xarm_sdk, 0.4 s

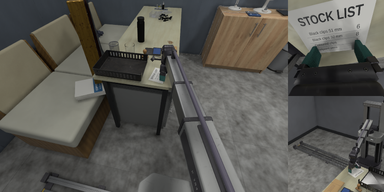R 783 202 767, 0 0 -100, 98 -17 0, 94. Camera 33 187 1359, 66 14 -74, 21 -98 0
arm.set_servo_cartesian([782.6, 202.0, 766.8, -179.9, -0.1, 80.0])
arm.set_gripper_position(850)

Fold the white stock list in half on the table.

arm.set_servo_cartesian([782.3, 202.0, 813.5, -179.9, -0.1, 80.0])
